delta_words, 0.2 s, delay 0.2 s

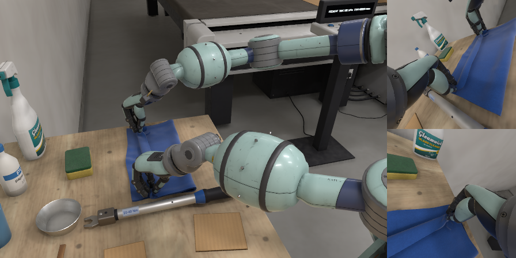R -178 523 799, 0 100 1, -85 -1 52, 0, tips 13 39 125, 21 49 125, 3 52 127, -12 47 122. L -105 525 548, -17 98 10, 87 20 -45, 0, tips 14 -36 125, 21 -49 125, 4 -51 125, -12 -47 122. Camera 555, 0 55 83, 100 1 0

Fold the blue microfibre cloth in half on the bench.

R right 3 away 10 open 1t503516494i499494497m501494497r500501500 L away 9 tipaway 0t502485494i499510496m500503498r500500500
